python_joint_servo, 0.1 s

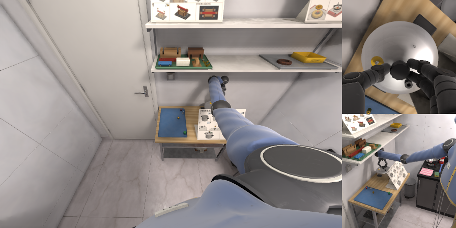R joints 52 33 15 33 86 -96 55, 768 -880 189, 1 -1 -100, -100 -8 -1, 34, tips 0 -29 176, 15 26 177, -15 29 178. Torso joints 931. Base. Head -26 44. Camera 132 -47 950, 64 -31 -70, -44 -90 0
arm.servo_j([0.913, 0.567, 0.268, 0.569, 1.500, -1.673, 0.952])
arm.gripper.move(0.034)
arm.move_thumb(0.000, -0.029, 0.176)
arm.move_index(0.015, 0.026, 0.177)
arm.move_middle(-0.015, 0.029, 0.178)
torso.move(0.931)
base.move(0.000, 0.000, 0.000)
head.move(-0.452, 0.769)

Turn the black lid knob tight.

arm.servo_j([0.914, 0.567, 0.267, 0.568, 1.496, -1.675, 0.948])
arm.gripper.move(0.019)
arm.move_thumb(0.000, -0.022, 0.174)
arm.move_index(0.015, 0.021, 0.176)
arm.move_middle(-0.015, 0.021, 0.176)
head.move(-0.450, 0.769)
